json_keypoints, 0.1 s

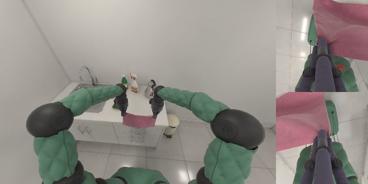R 482 -95 238, 0 0 -100, 31 -95 0, 7. L 483 153 239, 0 0 -100, 67 -74 0, 6. Camera 57 7 856, 74 6 -67, 8 -100 0
{"right": {"points": [482.1, -95.1, 358.0, 477.8, -82.2, 238.0, 486.1, -107.6, 238.0]}, "left": {"points": [482.9, 153.0, 358.6, 491.8, 143.6, 238.6, 474.3, 163.0, 238.7]}}

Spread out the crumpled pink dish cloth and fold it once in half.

{"right": {"points": [504.9, -96.7, 314.9, 503.2, -83.6, 194.8, 511.5, -108.9, 194.9]}, "left": {"points": [506.4, 153.9, 315.8, 517.3, 145.1, 196.0, 500.9, 163.5, 195.7]}}
